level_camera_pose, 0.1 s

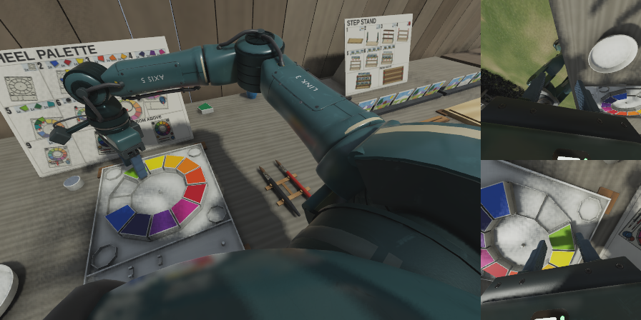R -272 339 305, -4 100 -5, -79 0 61, 57. L -415 224 -86, 36 93 -12, 7 10 99, 58. Base. Head -39 46. Camera 380, 0 72 70, 100 0 0
R432585326496600495421500561057 L396556228536593488507510599058 B500500500 E500500

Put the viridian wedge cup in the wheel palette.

R432581326 E501500
